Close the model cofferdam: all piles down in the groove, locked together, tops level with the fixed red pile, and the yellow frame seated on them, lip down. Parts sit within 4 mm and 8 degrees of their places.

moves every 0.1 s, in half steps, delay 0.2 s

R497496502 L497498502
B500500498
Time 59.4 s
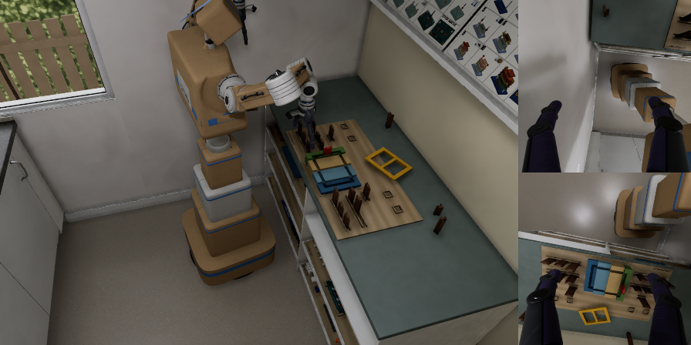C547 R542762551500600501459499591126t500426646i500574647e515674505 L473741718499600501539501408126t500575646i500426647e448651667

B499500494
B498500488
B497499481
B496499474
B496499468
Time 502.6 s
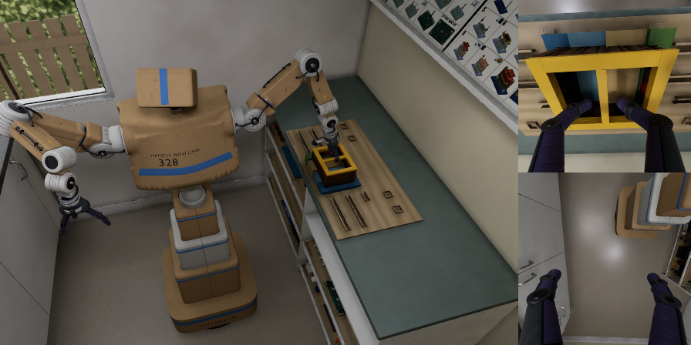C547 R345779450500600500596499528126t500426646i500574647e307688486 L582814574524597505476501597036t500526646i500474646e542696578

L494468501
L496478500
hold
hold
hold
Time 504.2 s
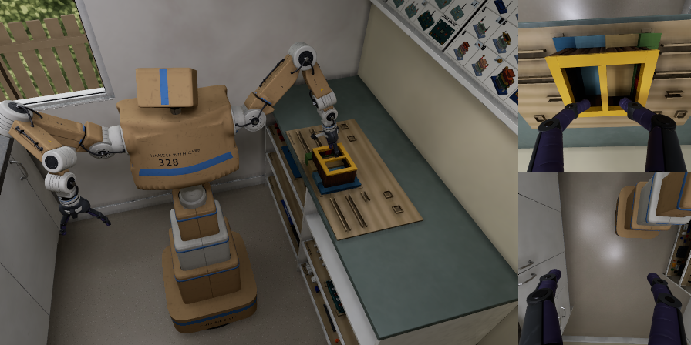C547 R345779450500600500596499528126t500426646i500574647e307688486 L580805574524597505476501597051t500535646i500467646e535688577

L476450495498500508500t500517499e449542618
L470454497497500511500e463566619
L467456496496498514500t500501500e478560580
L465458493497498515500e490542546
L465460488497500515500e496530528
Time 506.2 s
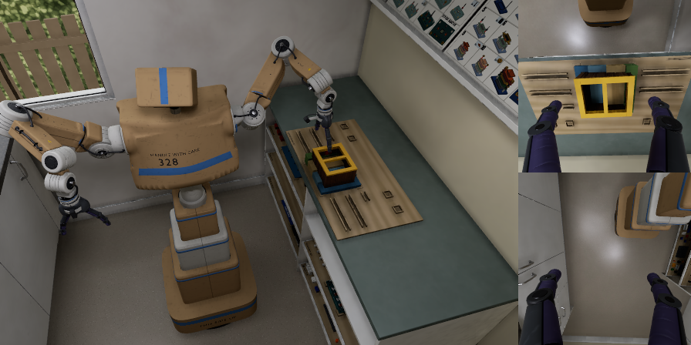C547 R345779450501600500596499528126t500426646i500574647e307688486 L565784570508600501475501597126t500575646i500426647e522698602

hold
hold
hold
hold
hold
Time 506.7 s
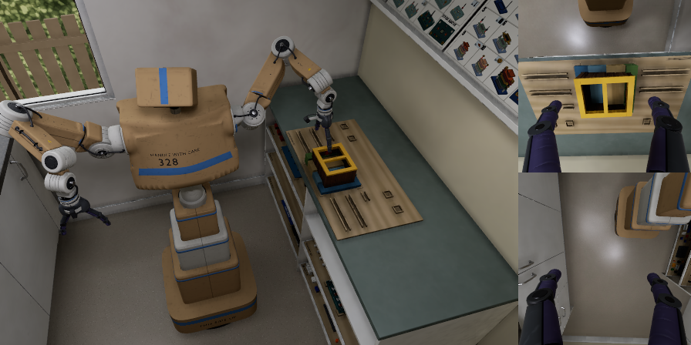C547 R345779450501600500596499528126t500426646i500574647e307688486 L565784570508600501475501597126t500575646i500426647e522698602

done
